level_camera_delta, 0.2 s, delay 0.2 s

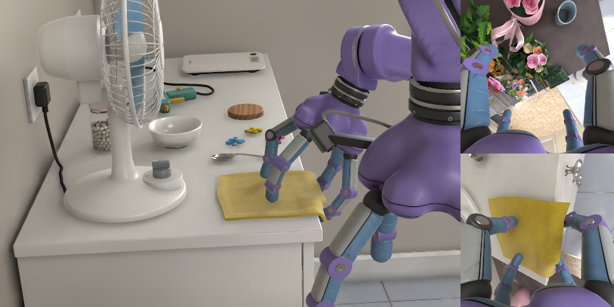R 89 552 1199, -47 88 -2, 66 33 -68, 110, tips 0 -65 179, 65 0 179, 0 64 179, -63 0 179. L 166 386 587, 0 100 0, -24 0 97, 195, tips 0 110 179, 110 0 179, 0 -110 179, -110 0 179. Camera 1376, -1 37 93, 100 4 0

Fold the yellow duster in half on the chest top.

R506497500500500500481t500507500i495500500m500494500r506500500 L500500500
